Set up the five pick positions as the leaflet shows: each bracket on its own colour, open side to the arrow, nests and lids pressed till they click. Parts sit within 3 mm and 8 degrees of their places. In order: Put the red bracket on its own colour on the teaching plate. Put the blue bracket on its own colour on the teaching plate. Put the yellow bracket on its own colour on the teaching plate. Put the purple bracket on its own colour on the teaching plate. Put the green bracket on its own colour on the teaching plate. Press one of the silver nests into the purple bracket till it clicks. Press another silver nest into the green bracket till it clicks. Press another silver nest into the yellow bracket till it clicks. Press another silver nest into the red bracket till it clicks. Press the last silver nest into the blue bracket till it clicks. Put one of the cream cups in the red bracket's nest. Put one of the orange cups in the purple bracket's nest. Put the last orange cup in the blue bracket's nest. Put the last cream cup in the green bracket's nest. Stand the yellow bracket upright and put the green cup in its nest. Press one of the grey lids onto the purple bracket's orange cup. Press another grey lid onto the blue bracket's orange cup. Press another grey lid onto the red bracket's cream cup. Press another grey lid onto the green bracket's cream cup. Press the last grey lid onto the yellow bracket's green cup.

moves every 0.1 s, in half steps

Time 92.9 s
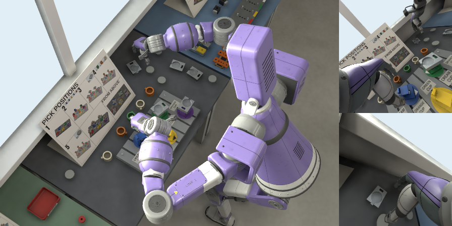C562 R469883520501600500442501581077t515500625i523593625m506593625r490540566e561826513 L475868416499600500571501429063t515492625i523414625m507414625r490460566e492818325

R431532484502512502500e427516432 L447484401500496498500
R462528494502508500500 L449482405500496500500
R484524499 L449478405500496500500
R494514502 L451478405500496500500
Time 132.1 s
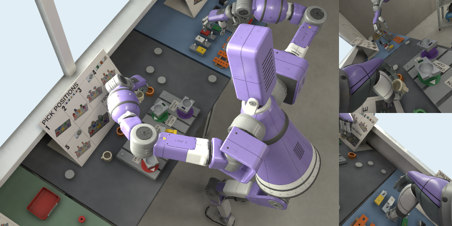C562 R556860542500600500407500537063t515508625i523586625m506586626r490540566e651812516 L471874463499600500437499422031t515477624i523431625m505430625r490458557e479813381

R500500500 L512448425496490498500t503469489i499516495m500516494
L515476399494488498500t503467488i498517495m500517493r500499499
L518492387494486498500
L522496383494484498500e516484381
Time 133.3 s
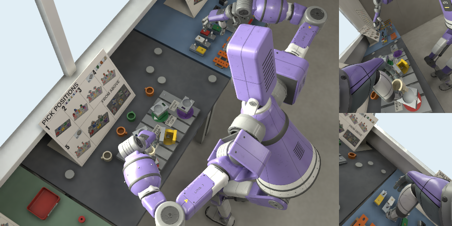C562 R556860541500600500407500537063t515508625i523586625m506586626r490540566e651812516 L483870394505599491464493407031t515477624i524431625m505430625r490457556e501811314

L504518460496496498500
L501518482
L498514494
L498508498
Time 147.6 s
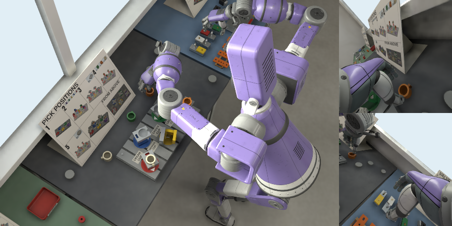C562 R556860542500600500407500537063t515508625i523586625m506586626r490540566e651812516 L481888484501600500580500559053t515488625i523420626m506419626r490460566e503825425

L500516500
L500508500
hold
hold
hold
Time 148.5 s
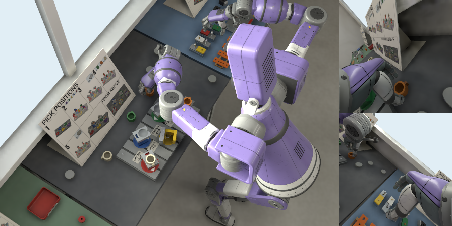C562 R556860542500600500407500537063t515508625i523586625m506586626r490540566e651812516 L481895484500600500581500559053t515488625i523420626m506419626r490460566e505830426

L502524500
L502516500
hold
hold
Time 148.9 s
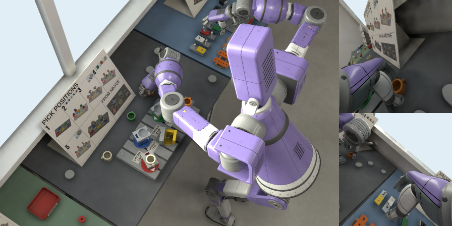C562 R556860542500600500407500537063t515508625i523586625m506586626r490540566e651812516 L481898484500600500581500559053t515488625i523420626m506419626r490460566e506833426

hold
L500502500t500495500i500505500m500505500
hold
L500502500t500495500i500505500m500505500
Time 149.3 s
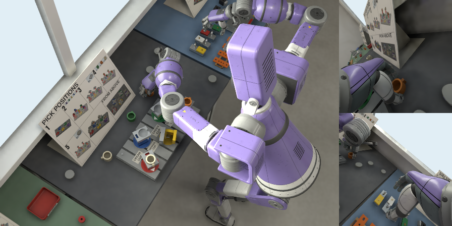C562 R556860542500600500407500537063t515508625i523586625m506586626r490540566e651812516 L481899484500600500581500559045t515484625i523424626m506424626r490460566e506833426

Lt500496500i500506500m500506500
Lt500496500i500506500m500505500
Lt500496500i500506500m500506500
Lt500496500i500506500m500506500
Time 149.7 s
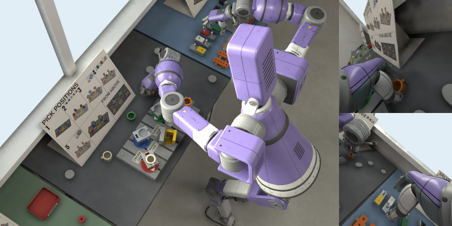C562 R556860542500600500407500537063t515508625i523586625m506586626r490540566e651812516 L481899484500600500581500559035t515480625i523430626m506430626r490460566e506834426

Lt499500500i500503500m500503500
Lt500487497i500506498m500505497r500499499
Lt502473492i499511496m500510495r500500497
Lt504464488i498516495m500515494
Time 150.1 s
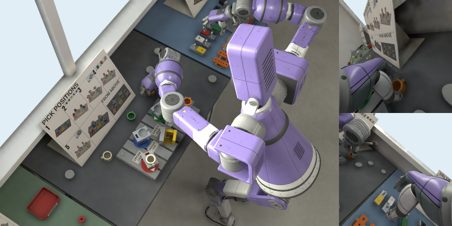C562 R556860542500600500407500537063t515508625i523586625m506586626r490540566e651812516 L481899484500600500581500559031t515478624i524432625m506431625r490460564e506834426

Lm500515494r500500497
L500498500i497518495m500517494r500500497
L500488500
L498474500r500500497
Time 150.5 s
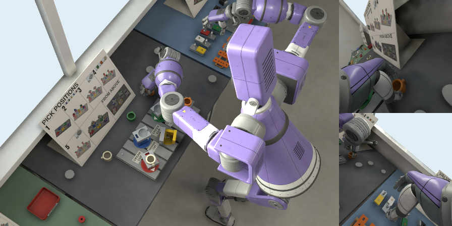C562 R556860542500600500407500537063t515508625i523586625m506586626r490540566e651812516 L481897484500600500581500559031t515478624i524432625m506431625r490460560e506833426

L498456498
L498438498r500499497
L500418500
L500406498500502500500
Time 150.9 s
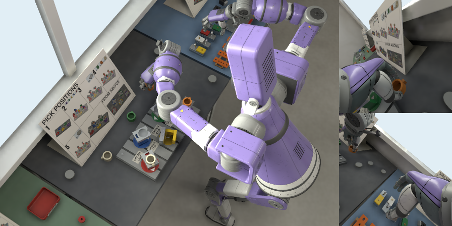C562 R556860542500600500407500537063t515508625i523586625m506586626r490540566e651812516 L481882484500600501581500559031t515478624i524432625m506431625r490459557e502827424

L497412480500518502500r500499499e458442466
L496430460500536502500e439444437
L495454436502554502500e425458402
L494474424502566500500r500499499e426472380
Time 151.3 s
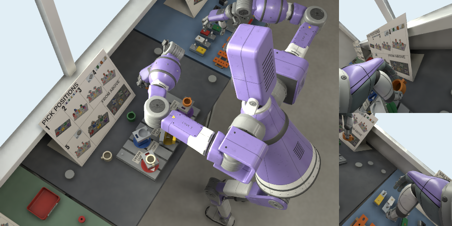C562 R556860542500600500407500537063t515508625i523586625m506586626r490540566e651812516 L480869474498600503595501532031t515478624i524432625m506431625r490458556e490816411

L492492417502570500500e437482369
L490498417502572500500e449486359
L492502419504572500500e465490356
L492502417504572498500e478496343
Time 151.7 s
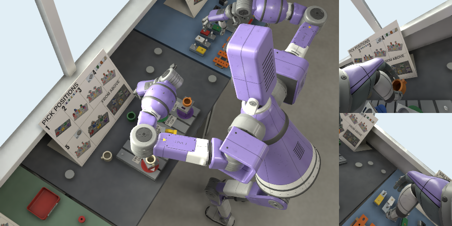C562 R556860542500600500407500537063t515508625i523586625m506586626r490540566e651812516 L479868457499600506598502479031t515478624i524432625m506432625r490457556e479813382

L494500418504570498500e496498344
L494500418504570498500e512498338
L492498419502572498500
L492500419502572496500
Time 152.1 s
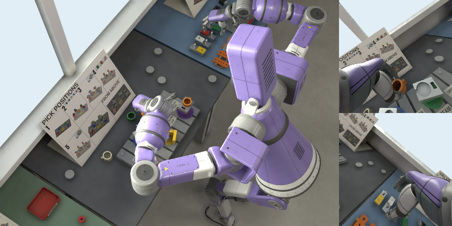C562 R556860542500600500407500537063t515508625i523586625m506586626r490540566e651812516 L477868439503600507574502433031t515478624i524432625m506432625r490457556e481813348

L488500421504570496500
L488504425504566496500
L489506437502556496500
L491510449502546496500
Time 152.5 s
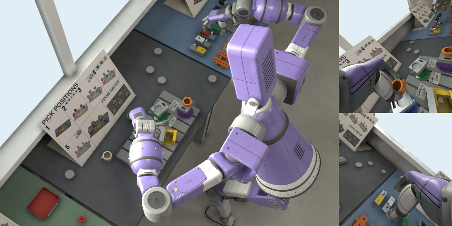C562 R556860541500600500407500537063t515508625i523586625m506586626r490540566e651812516 L476869425508599507536503407031t515478624i524432625m506432625r490457556e491813326

L494514468502530496500
L497518484500514498500t505466488m499516494
L498516494
L498512498500502500500
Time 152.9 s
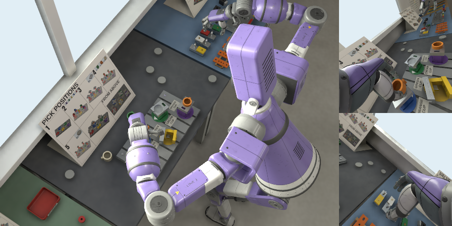C562 R556860542500600500407500537063t515508625i523586625m506586626r490540566e651812516 L475872421510599506527503404031t517478624i524432626m505432625r490457556e493815323

hold
L500502500
hold
hold
L500502500500504498500t502467488i498518494m500515494
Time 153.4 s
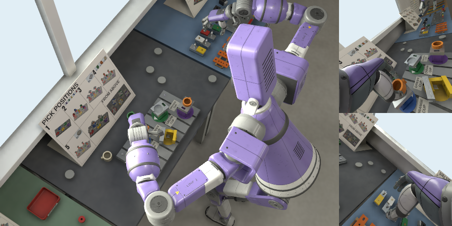C562 R556860542500600500407500537063t515508625i523586625m506586626r490540566e651812516 L475873421510599506526504404030t517478624i524432626m505432625r490457556e493815323

L498504500500512498500
L498506500500514496500
L498508500500510498500
L498508498
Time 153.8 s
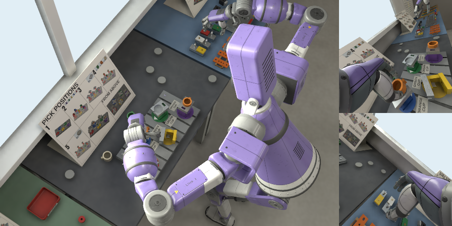C562 R556860542500600500407500537063t515508625i523586625m506586626r490540566e651812516 L475874421512599506518503402030t517478624i524432625m505432625r490457556e492815324

L496508498
L496508498
L498508500498500504500
L502508502495500510500t501467488e498492502
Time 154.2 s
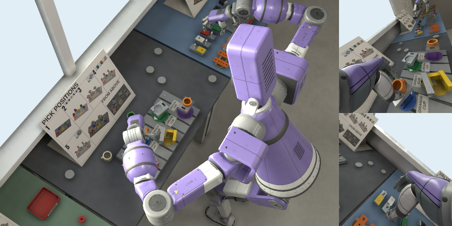C562 R556860542500600500407500537063t515508625i523586625m506586626r490540566e651812516 L474876421511599505518503402030t517477624i524432625m505432625r490457556e492816324

L506508504493500514500
L506508504493500514500
L504510502493500510500
L502506500
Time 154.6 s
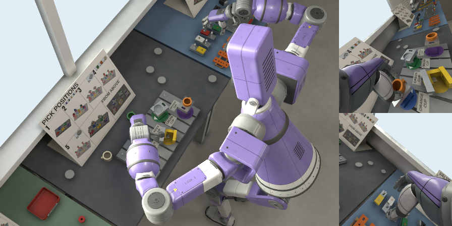C562 R556860542500600500407500537063t515508625i523586625m506586626r490540566e651812516 L475878421502600500518500402030t516477624i524432625m505432625r490457556e491815326

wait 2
L500500500t502472491i497516495m501513495
Lt501488497i499507498m500506498
L500498500t500501500i500499500m499500500
L500496500m499499500
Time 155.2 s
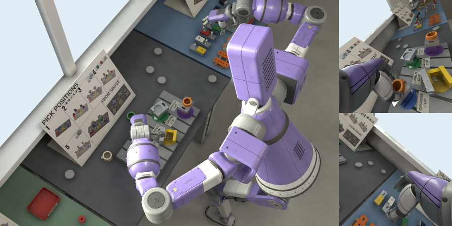C562 R556860542500600500407500537063t515508625i523586625m506586626r490540566e651812516 L475878421502600500518499402034t516480624i524431625m505431625r490457556e491815326

L500496500t500501500i500498500m500498500
L500494500t500501500i500498500m500498500
L500486500t500503500i500495500m500496500r500500501
L496478498500498500500t500508500i500490500m501490500r500502505
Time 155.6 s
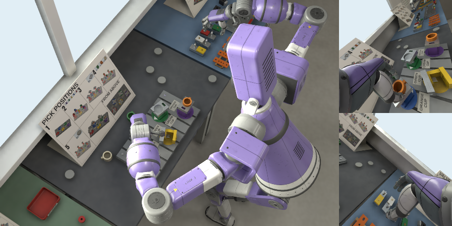C562 R556860542500600500407500537063t515508625i523586625m506586626r490540566e651812516 L475875421502600500518500402040t516482624i524427626m505427625r490457556e491814326

L479478489500490500500r500501505
L453484478500480500500t500504500i499494500r500501505
L432502466500470502500m501498500r500501505
L418520458500464502500r500501505
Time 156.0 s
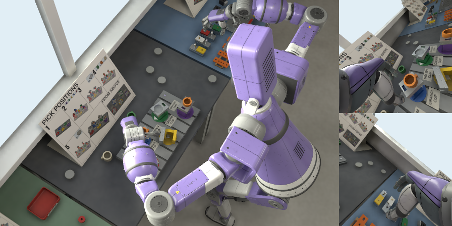C562 R556860542500600500407500537063t515508625i523586625m506586626r490540566e651812516 L464874416501600500535500406053t516487624i524419626m506419625r490459563e493814323

L414532455500462500500
L412536457500462502500e498504504
L414538459498464502500
L416538462498464502500
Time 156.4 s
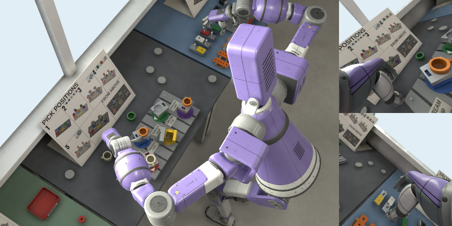C562 R556860542500600500407500537063t515508625i523586625m506586626r490540566e651812516 L445882407501600500559499419053t516487624i524419626m506419625r490460566e493815323

L436536469500472502500
L453534478500480502500
L473530489500488502500
L488522497
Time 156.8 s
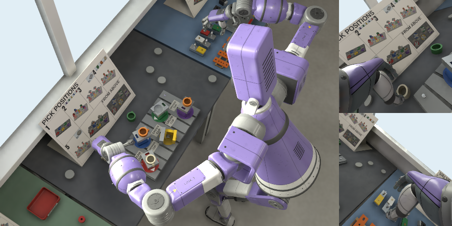C562 R556860542500600500407500537063t515508625i523586625m506586626r490540566e651812516 L436888403501600500569500428053t516487624i524419626m506419625r490460566e492818325

L498514500500498502500
L500508498
hold
hold
hold
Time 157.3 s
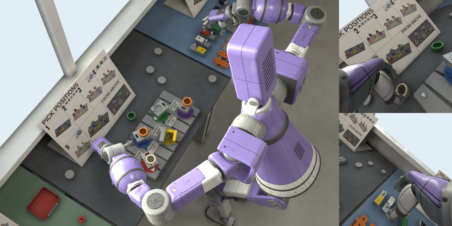C562 R556860542500600500407500537063t515508625i523586625m506586626r490540566e651812516 L436890402500600500569500428053t516487624i524419626m506419625r490460566e492818325

L498514498
L498530496
L500536498
L502532500
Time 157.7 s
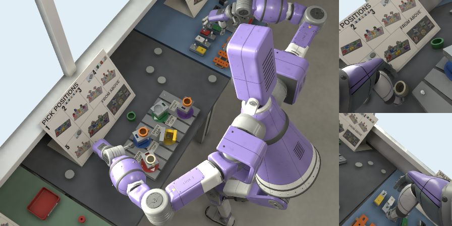C562 R556860542500600500407500537063t515508625i523586625m506586626r490540566e651812516 L436895402500600500569500428053t516487624i524419626m506419625r490460566e491820326

L500524500
L498512498
L500506498
hold
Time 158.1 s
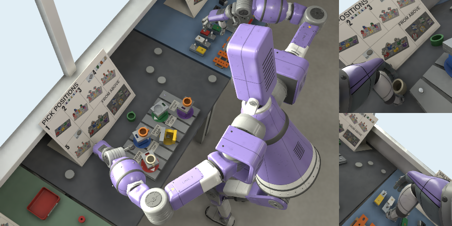C562 R556860542500600500407500537063t515508625i523586625m506586626r490540566e651812516 L436898402500600500569500428053t516487624i524419626m506419625r490460566e491821327

hold
hold
Lt499495500i500505500m500505500
L500502500
Lt500495500i500505500m500505500
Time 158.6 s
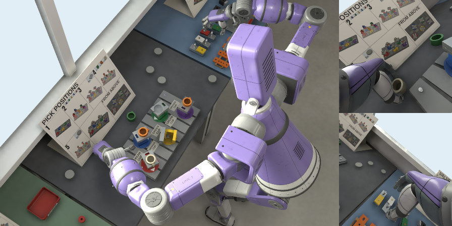C562 R556860542500600500407500537063t515508625i523586625m506586626r490540566e651812516 L436899402500600500569500428045t515484624i523423626m506424625r490460566e491821327

Lt500496500i500505500m500505500
Lt500496500i500506500m500505500
Lt500496500i500506500m500505500
Lt500496500i500506500m500505500
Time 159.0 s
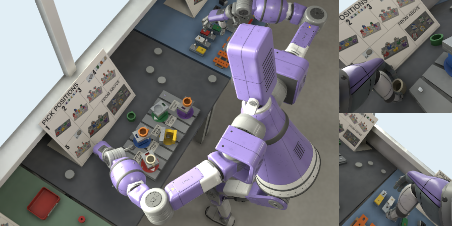C562 R556860542500600500407500537063t515508625i523586625m506586626r490540566e651812516 L436899402500600500569500428035t515480624i524429626m506430625r490460566e491821327

Lt500501500i500501500m500505500
Lt500499500i500502500m500501500
Lt501486497i499507498m500505498r500500499
Lt502472493i499514496m500510496r500500497
Lt503465488i498518494m499515493
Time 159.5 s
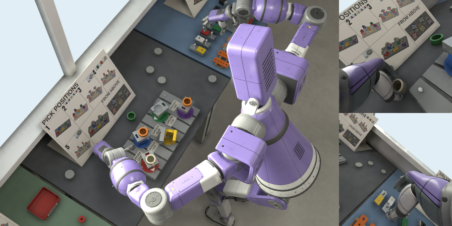C562 R556860542500600500407500537063t515508625i523586625m506586626r490540566e651812516 L436899402500600500569500428032t515478624i524431625m506432625r490460564e491821327

L500498500m499515494r500500497
L500488500t504466488i497519494m499516494r500500497e498486500
L500474500e500482496
L500456500r500500497e507486488
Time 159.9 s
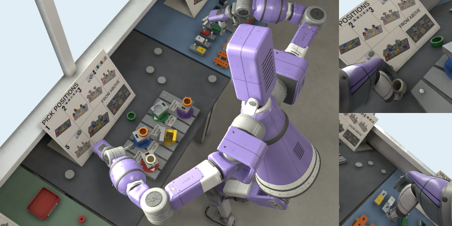C562 R556860542500600500407500537063t515508625i523586625m506586626r490540566e651812516 L436895402500600500569500428031t514478624i524431625m506432625r490460560e491819327

L502444502
L509430516500498500500r500499497
L518422533498494502500
L535434564498488502500
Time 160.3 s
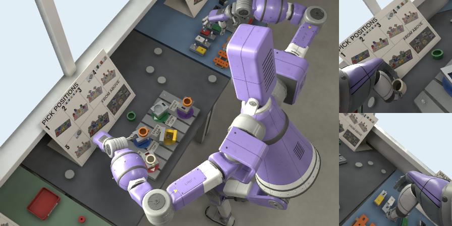C562 R556860541500600500407500537063t515508625i523586625m506586626r490540566e651812516 L439880407499600499572500430031t514478624i524431625m506432625r490459557e492816325

L550458587498484504500r500499499
L561472597498482506500e465488560
L569478596498480506500e462486574
L580482588498480504500r500499499e464490582
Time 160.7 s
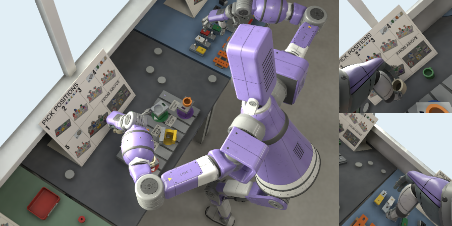C562 R556860542500600500407500537063t515508625i523586625m506586626r490540566e651812516 L453874427495600497581502441031t514478624i524431625m506432625r490458557e485813337

L590484581496482504500
L592484571496482504500
L597482565498482504500
L601486557498484504500e485490603
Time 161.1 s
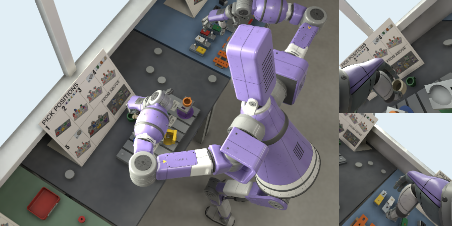C562 R556860542500600500407500537063t515508625i523586625m506586626r490540566e651813516 L473870441493600495588504452031t514478624i524431625m506432625r490457556e479813356

L603490551496486504500e492492612
L588498543496486504500e499498604
L568508532498488502500e504506584
L539514518
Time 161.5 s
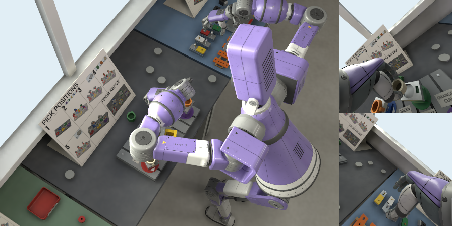C562 R556860542500600500407500537063t515508625i523586625m506586626r490540566e651812516 L489870449491599492591505460031t514478624i524431625m506432625r490457556e479812378

L516516509
L506514502
L502508502
hold
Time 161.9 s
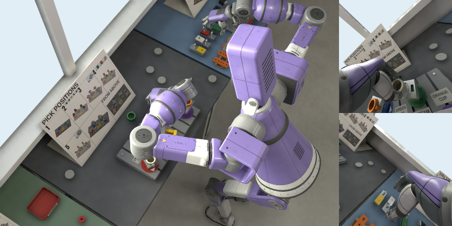C562 R556860542500600500407500537063t515508625i523586625m506586626r490540566e651812516 L491873450491599492592505460031t514478624i524431625m506432625r490457556e479814380

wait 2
L500502500
L500504500498498500500
L502506500
L502508500500500500500
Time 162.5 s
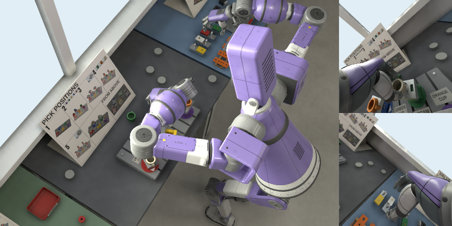C562 R556860542500600500407500537063t515508625i523586625m506586626r490540566e651812516 L491874450491599491592505461031t514478624i524431625m506432625r490457556e479814381

L504508502
L504506502
L504506502502500498500
L500508500504500496500
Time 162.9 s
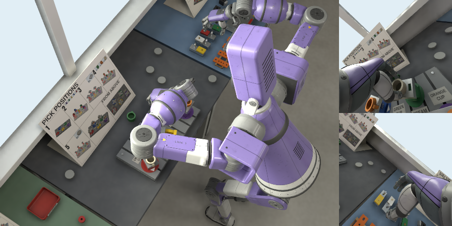C562 R556860542500600500407500537063t515508625i523586625m506586626r490540566e651812516 L492875451492599492592505461031t514478624i524431625m506432625r490457556e479816382

L498510498506500492500
L496510496509500488500
L496510496511500489500
L498510498508500492500
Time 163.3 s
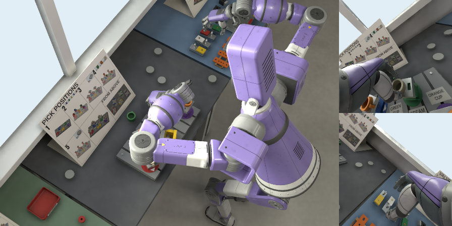C562 R556860542500600500407500537063t515508625i523586625m506586626r490540566e651812516 L492877450499600498592501461031t514477624i524431625m506432625r490457556e478818376

L498506498
hold
L500500500
hold
hold
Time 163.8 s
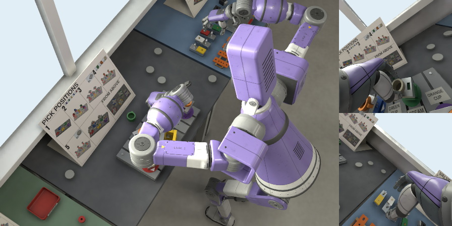C562 R556860542500600500407500537063t515508625i523586625m506586626r490540566e651812516 L492878450500600500592500461031t514478624i524431625m506432625r490457556e478819375

Lt503482496i499510498m500508498
L500498500t500499500i500501500m500501500
Lt500501500i500499500m500499500
L500496500t500501500i500499500m500499500
L500496500t500501500i500498500m500498500
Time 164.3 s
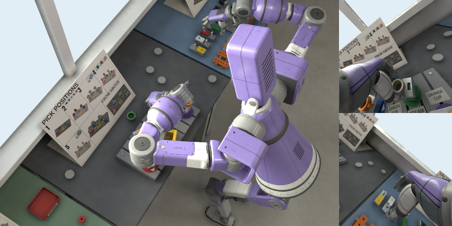C562 R556860542500600500407500537063t515508625i523586625m506586626r490540566e651812516 L492877450500600500592500461035t514480624i524429626m506430626r490457556e478818375

L500492500t500502500i500498500m500497500
L500484502t500507499i500492499m500491499r500502504
L494476502t501508500i500491500m500490500r500501505
L476468501t501505500i500493500r500501506e499476486
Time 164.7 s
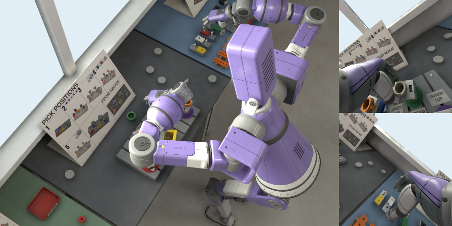C562 R556860542500600500407500537063t515508625i523586625m506586626r490540566e651812516 L491874450500600500592500461051t515487624i524421626m506421625r490458560e478817374

L450464499500498500500m501497500r500501506e499472476
L420470500500496498500e500478468
L398484499500496498500r500501503e500490464
L390502500500496500500e499500472
